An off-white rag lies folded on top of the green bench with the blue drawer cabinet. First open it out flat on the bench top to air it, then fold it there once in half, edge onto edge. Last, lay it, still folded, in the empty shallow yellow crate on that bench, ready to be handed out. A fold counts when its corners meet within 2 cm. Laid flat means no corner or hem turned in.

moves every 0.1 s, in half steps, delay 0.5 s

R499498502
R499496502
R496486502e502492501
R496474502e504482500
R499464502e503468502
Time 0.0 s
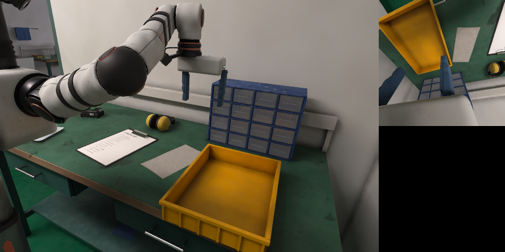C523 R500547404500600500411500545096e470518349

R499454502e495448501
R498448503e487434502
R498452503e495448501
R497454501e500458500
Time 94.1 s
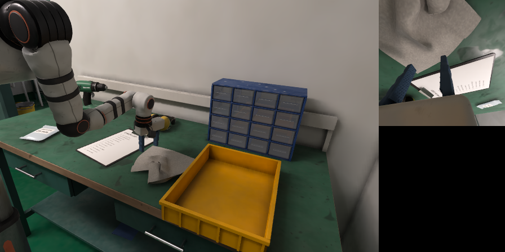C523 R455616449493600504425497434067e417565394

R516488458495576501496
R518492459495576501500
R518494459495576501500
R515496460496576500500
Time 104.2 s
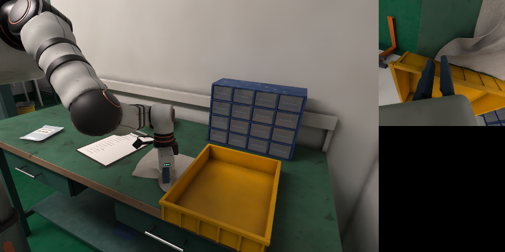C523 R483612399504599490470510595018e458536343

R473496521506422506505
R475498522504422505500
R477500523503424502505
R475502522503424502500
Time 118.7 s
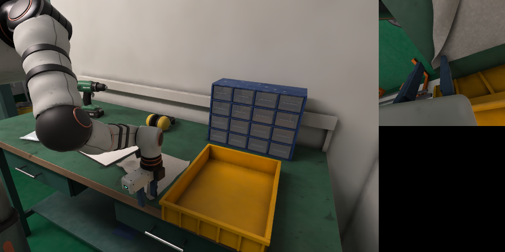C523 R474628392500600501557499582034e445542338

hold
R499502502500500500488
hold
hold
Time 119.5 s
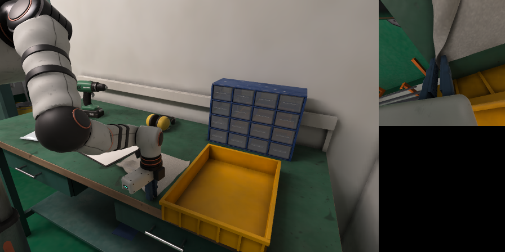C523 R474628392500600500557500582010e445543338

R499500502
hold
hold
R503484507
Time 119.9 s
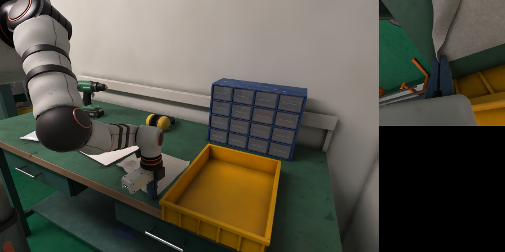C523 R474628392500600500557500582002e445543339

R509466512498498499500
R516456519497494498500
R521452527495492497500
R526454534494492499500
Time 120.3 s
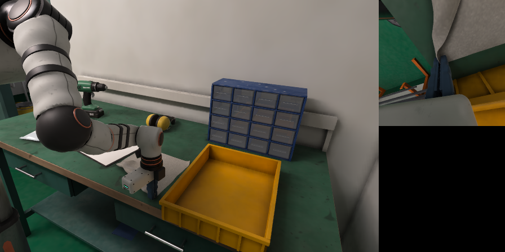C523 R474627392500600500557500582002e445542338

R530460539494490499500
R532466543498488499500
R532470547503488502500
R532478552505490503500
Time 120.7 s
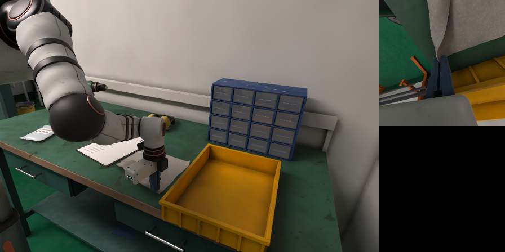C523 R478618397502600497554501584002e454536339

R531486554506490501500
R530494555505490499500
R529500557503492499500
R525506559
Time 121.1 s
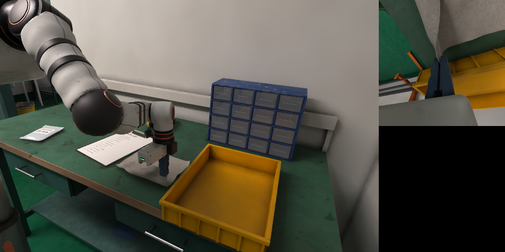C523 R485611405501600497547503588002e459537346

R522510556499498497500
R511508535
hold
R498500499501500498500
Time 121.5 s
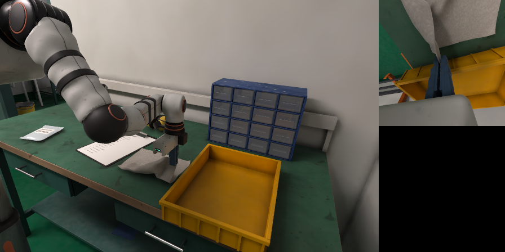C523 R492609417499600500541500591002e456550359

hold
hold
hold
R509506524
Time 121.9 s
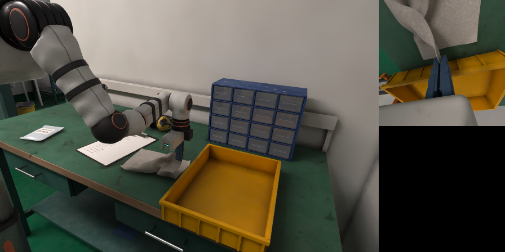C523 R495611425500600499540500592002e452556371

R518514544500498500500
R519520554
R517524553501498498500
R514530546501496498500
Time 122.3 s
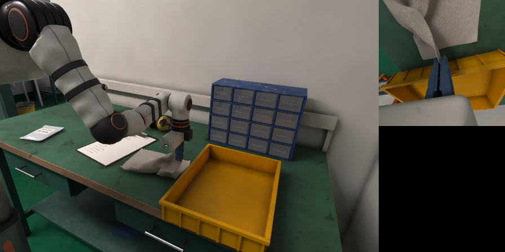C523 R495611424500600500540500592002e452556371

R511534540
R508532533
R505526526
R501514514
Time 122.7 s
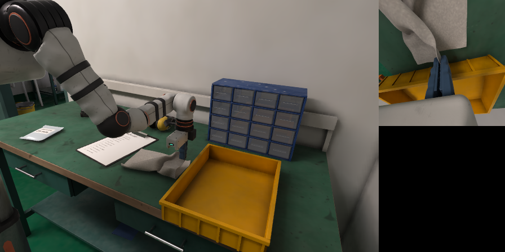C523 R499615435499600500539500592002e451557387

hold
hold
hold
hold
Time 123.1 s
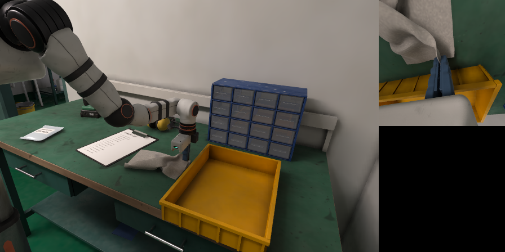C523 R501622442499600500538500593002e450555399

hold
R498500499500498500526
hold
hold
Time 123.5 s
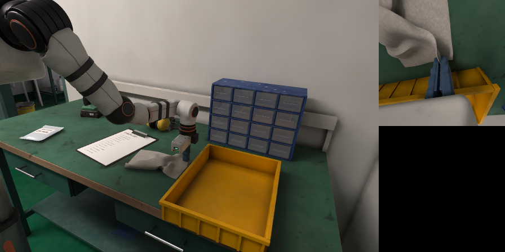C523 R501623443500600500538500593002e450555400

hold
hold
hold
R495480501
R488446504
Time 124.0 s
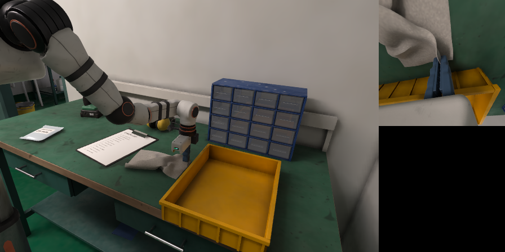C523 R501623443500600500537500593020e450555400

R477436503500490500500
R461448499500468500500
R451464496500446500500
R451478496500432500500
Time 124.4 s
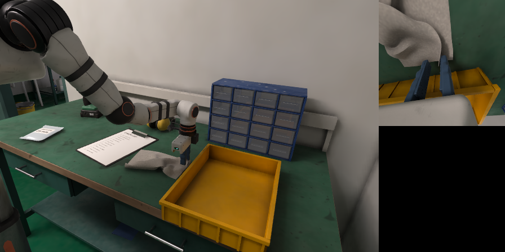C523 R501621443500600500537500593028e450555399

R454488495499424502503
R456492495499420502500
R458494496500422500504
R458496496500422500500
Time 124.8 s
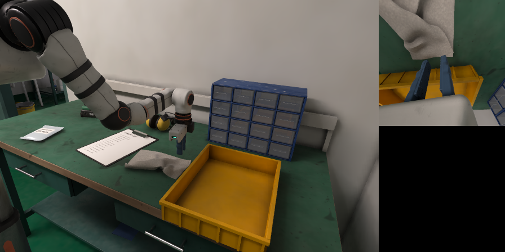C523 R494610443500600501515499599028e447558393

R461498495500422500503
R461500495500424500500
R461500495500424500503
R463502496500422500500
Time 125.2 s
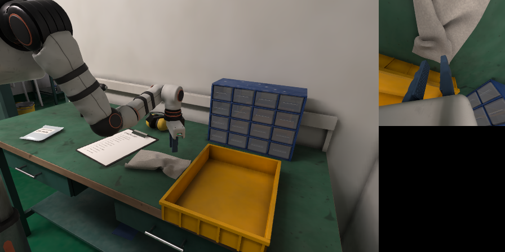C523 R485608442500600500457500590034e442561390

R465502495500422500500
R464504494500422500500
R464504494500422500505
R465506495500422500500
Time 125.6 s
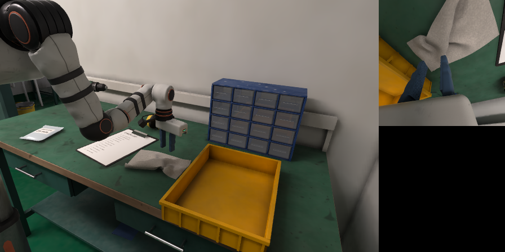C523 R476607440500600500414500550040e435564388

R467506496500424500500
R467508496500424500500
R470508496502422501503
R470510496502422501500
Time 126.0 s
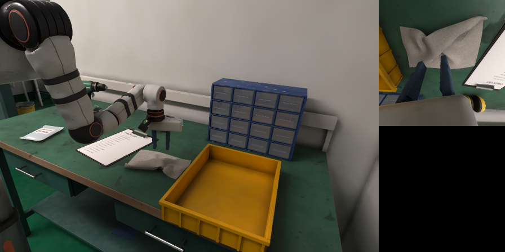C523 R469608439500600500400500492045e428565387

R472510497500422500500
R474512496500422500500
R478514498500424500500
R482518499500424500500
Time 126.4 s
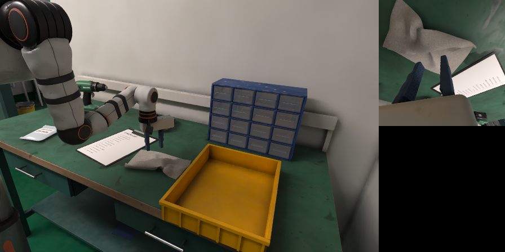C523 R462610438500600500422500437048e420566387

R488516497500440500500
R494506499502472501500
hold
hold
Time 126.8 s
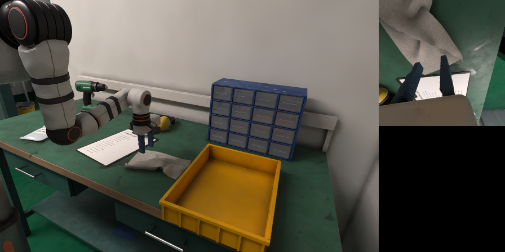C523 R457612437500600500471500404048e414566386

hold
R498512503
R498526503
R498530499498500499500
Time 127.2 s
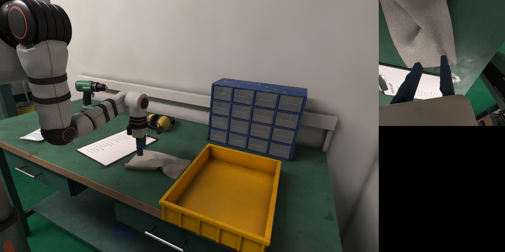C523 R456615437500600501498501400048e413566385

R499530497
R499528495
R497526489499502502500
R497522482
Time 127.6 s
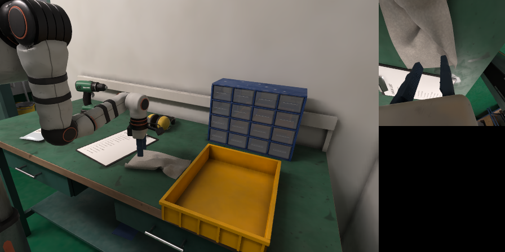C523 R456618437500600500498500400048e413566385

R499516478
R498514485
R497512489
hold
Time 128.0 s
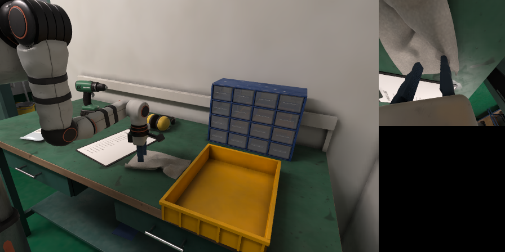C523 R455624436499600499497499400048e413566384

R500502500
R499502502498500499500
hold
hold
